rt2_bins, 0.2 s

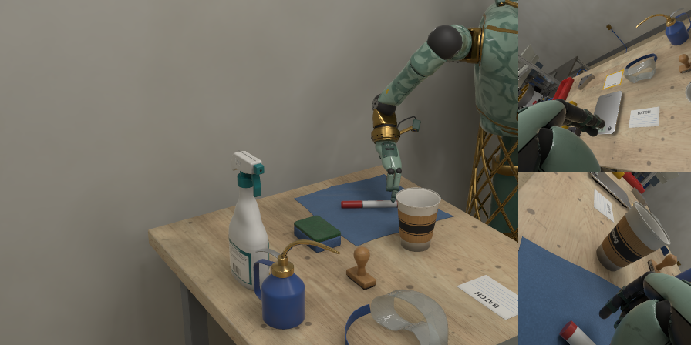R 344 -293 941, 0 0 -100, 97 25 0, 24, tips 12 14 104, 13 65 105, 5 37 62. L 378 -36 1250, 0 0 -100, -100 0 0, 81, tips 13 10 103, 18 -89 104, 3 -89 105. Camera 1943 -129 1739, -87 -26 -42, -27 96 -3

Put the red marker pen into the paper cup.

0 129 128 124 128 128 128 179 128 128 128 128 128 128 128 128 128 128 128 128 128 128 128 0 128 128 128 128 128 128 128 128 128
